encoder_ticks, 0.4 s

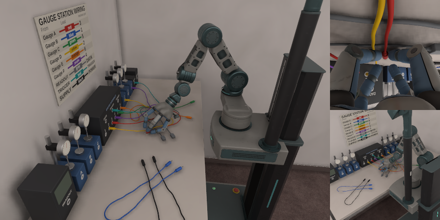R joints 87 -100 27 135 -19 -25 -70, 484 35 885, 59 44 -68, -4 86 52, 26, tips 0 -21 156, 22 0 156, 0 24 157, -23 0 157. Torso joints 592. Base. Camera 287 956 1566, 11 -85 -52, -99 -13 0
3035,911,2358,3579,1832,1760,1248,26,0,-21,156,22,0,156,0,24,157,-23,0,157,592,0,0,2048

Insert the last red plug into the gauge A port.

3033,912,2367,3577,1831,1758,1248,20,0,-20,158,23,0,158,0,19,157,-19,0,157,591,0,0,2048
